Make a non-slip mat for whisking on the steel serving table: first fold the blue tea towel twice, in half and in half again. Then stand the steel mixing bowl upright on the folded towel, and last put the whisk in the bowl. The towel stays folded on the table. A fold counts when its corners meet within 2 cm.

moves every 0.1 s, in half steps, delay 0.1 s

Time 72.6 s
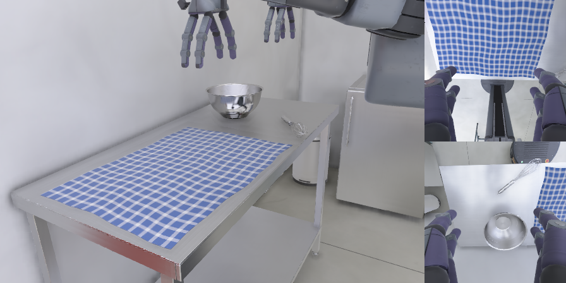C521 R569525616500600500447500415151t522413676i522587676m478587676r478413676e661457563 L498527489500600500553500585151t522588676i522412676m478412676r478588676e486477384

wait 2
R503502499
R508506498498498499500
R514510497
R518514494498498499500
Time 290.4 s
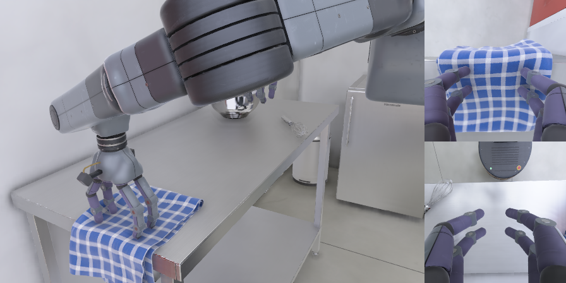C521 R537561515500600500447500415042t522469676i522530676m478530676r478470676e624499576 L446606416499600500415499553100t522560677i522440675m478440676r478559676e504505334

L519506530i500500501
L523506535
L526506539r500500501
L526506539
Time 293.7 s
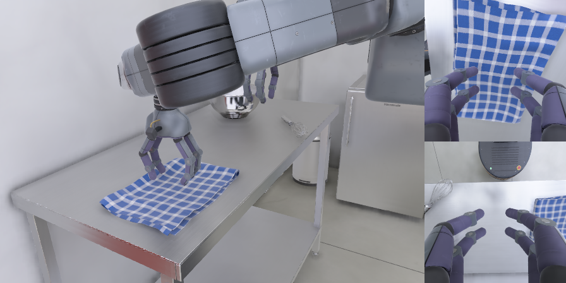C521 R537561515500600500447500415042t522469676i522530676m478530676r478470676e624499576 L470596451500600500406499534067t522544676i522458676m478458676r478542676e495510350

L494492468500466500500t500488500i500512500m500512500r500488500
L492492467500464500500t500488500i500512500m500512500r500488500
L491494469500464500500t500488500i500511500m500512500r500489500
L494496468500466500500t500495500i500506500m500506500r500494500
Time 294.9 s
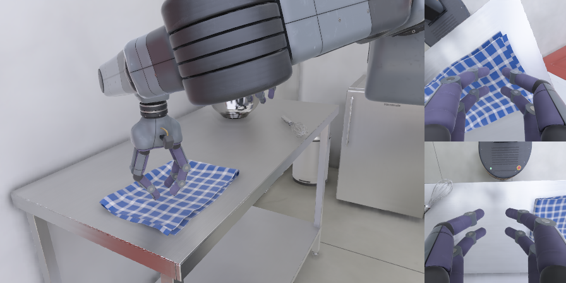C521 R536561515500600500447500415042t522469676i522530676m478530676r478470676e624499576 L467594428500600500413500451023t522522676i522479676m478478676r478522676e506505332

L502508466500464500500
L502508466500466500500
L502510466500466500500
L504510467500466500500
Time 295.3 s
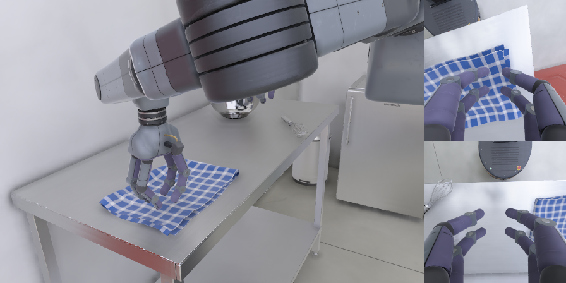C521 R537561515500600500447500415042t522469676i522530676m478530676r478470676e624499576 L467596422500600500427500432024t522522676i522478676m478478676r478522676e509503329

L503508469500468500500
L502508473500472500500
L501506482500480500500
L501502491500490500500
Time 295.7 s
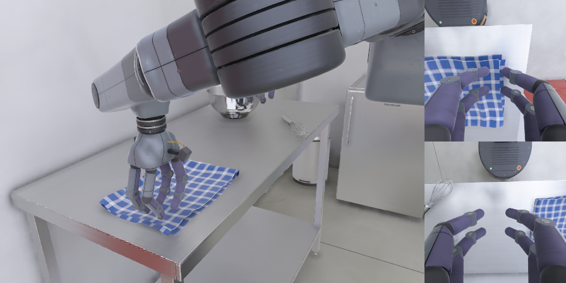C521 R537561515500600500447500415042t522469676i522530676m478530676r478470676e624499576 L468598415500600500445500417024t522522676i522478676m478478676r478522676e513501324

hold
L500500500
hold
hold
L504512498507500500500
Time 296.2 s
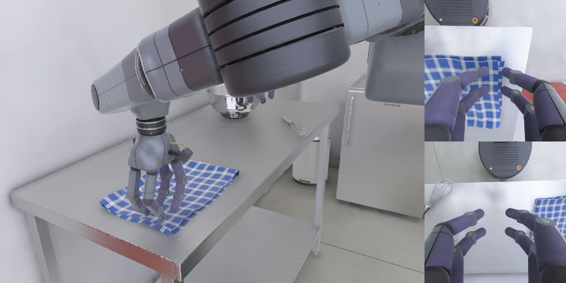C521 R537561515500600500447500415042t522469676i522530676m478530676r478470676e624499576 L468598415499600500447500415024t522522676i522478676m478478676r478522676e513501324

L507524497513500501500
L508526495512500503500
L505522496510498503500
L503520499
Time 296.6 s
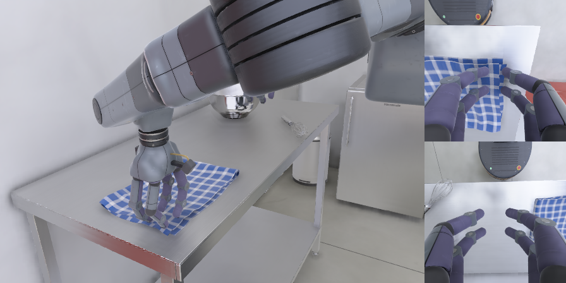C521 R537561515500600500447500415042t522469676i522530676m478530676r478470676e624499576 L469603414498600509447506415024t522522676i522478676m478478676r478522676e516500321

L502518501502500501500
L502512501
hold
hold
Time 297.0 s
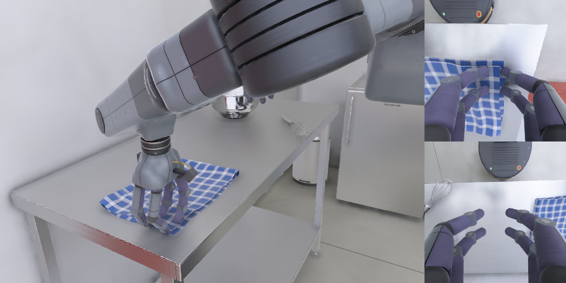C521 R536562515500600500447500415042t522469676i522530676m478530676r478470676e624499576 L469606414498600509447507415024t522522676i522479676m478478676r478522676e516500321

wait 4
L500502500
hold
L500502500
Li500499500
hold
hold
hold
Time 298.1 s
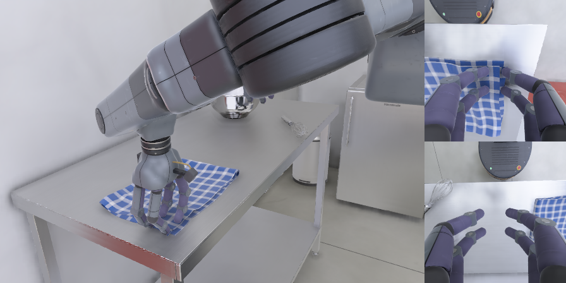C521 R537561515500600500447500415042t522469676i522530676m478530676r478470676e624499576 L469606414498600509447507415024t522521676i522479676m478478676r478522676e516500321

L500504500496500502500i500499501
L500504500495500504500t500498500i500503500m500504499r500496499
L500504500496500502500t500492497i500512496m500513495r500487495
L498504499t500483493i500524490m500525489r500475489
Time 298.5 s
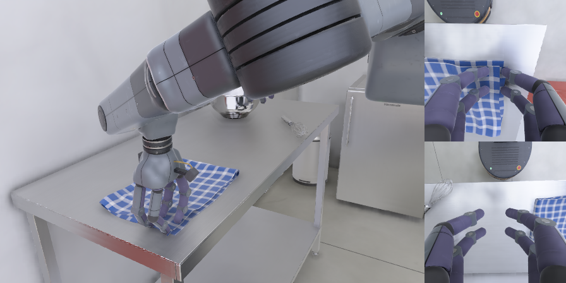C521 R537561515500600500447500415042t522469676i522530676m478530676r478470676e624499576 L469606414496600507447504415018t522519675i522482675m478483674r478517675e516501322

L498502496t500477489i500533483m500533483r500467483
L498502496t500483493i500524489m500522490r500478490
L499502497t500490497i500516494m500515494r500485494
L499502497t500493498i500512496m500511496r500489496
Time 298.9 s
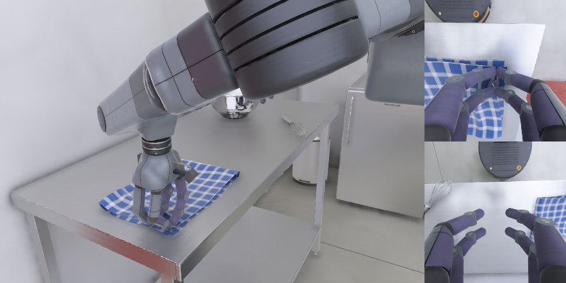C521 R536561515500600500447500415042t522469676i522530676m478530676r478470676e624499576 L468607414496600507447504415000t522510672i522492671m478493671r478507671e516501322

Lt500495499i500508498m500507498r500492498
Lt500498500i500504499m500504500r500496500
Lt500499500i500501500m500501500r500499500
Lt500500501i500500501m500500501r500500501
L500504500t500501501i500498502m500499501r500501501
L500502500t500502501i500497502m500497501r500502501
L500498500t500502501m500498501r500502501
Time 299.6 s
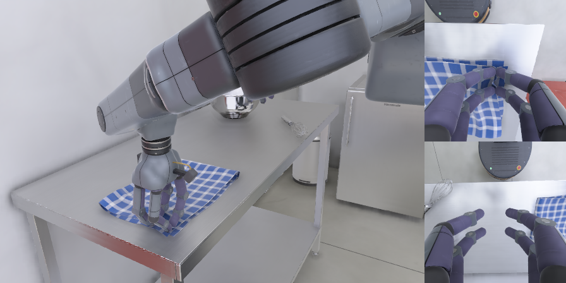C521 R537561515500600500447500415042t522469676i522530676m478530676r478470676e624499576 L468607413496600507447504415000t522510674i522492673m478491674r478509674e516501322

L500496500t500502501i500496502m500498501r500502501
Lt500503501i500495502m500497501r500504501
L499500497t500508501i500491502m500492501r500509501
L498500496t500508501i500490502m500491501r500509501
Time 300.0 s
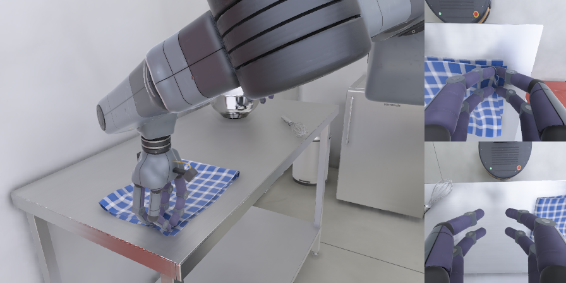C521 R536561515500600500447500415042t522469676i522530676m478530676r478470676e624499576 L468606413496600506447503415006t522513675i522488674m478488675r478512675e516500321

L497500493t500508501i500488502m500491501r500509501
L494500491t500505500i500489501m500494500r500506500
L493498489t500503500i500490501m500496500r500504500
L493492489
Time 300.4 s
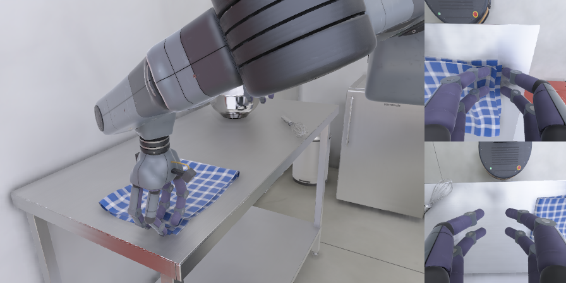C521 R537561515500600500447500415042t522469676i522530676m478530676r478470676e624499576 L468606412496600507447504415025t522522676i522478676m478478676r478522676e516500321

L493482489
L495468492i500501500
L499460502i500504500
L502462515
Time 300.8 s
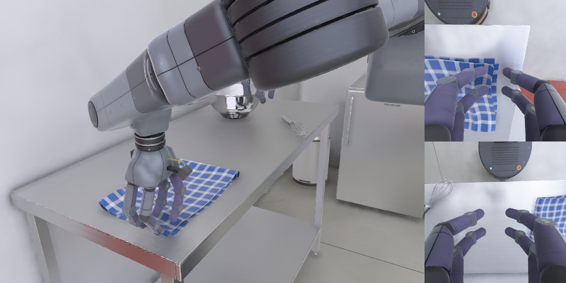C521 R536561515500600500447500415042t522469676i522530676m478530676r478470676e624499576 L466601410496600507447504415032t522523676i522473676m478477676r478523676e519498319

L504474516
hold
L499498502
L500500500
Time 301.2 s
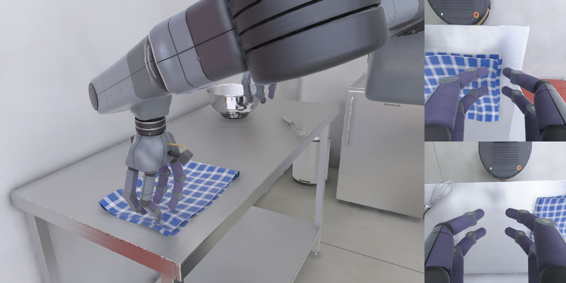C521 R537562515500600500447500415042t522469676i522530676m478530676r478470676e624499576 L467596412496600506447503415029t522524676i522476676m478477676r478523676e518498319

hold
L498508496
L496522488
L494530482
